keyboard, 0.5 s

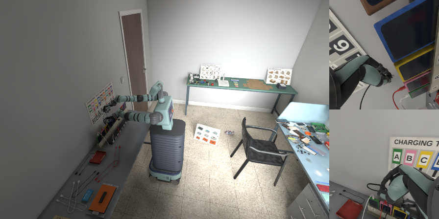R -629 963 1392, -21 71 -68, -97 -8 21, 0, tips 15 32 91, 16 43 92, 6 37 54. L -705 1180 1494, -28 31 -91, 96 13 -25, 1, tips 11 -32 105, 19 -43 106, 3 -48 105. Base. Camera 2147, -1 55 83, 100 1 0

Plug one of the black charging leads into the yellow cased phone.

R> f2 w1 L> d1 f4 x1 thumb 0 5 3 index 0 -4 2 middle 0 -2 1
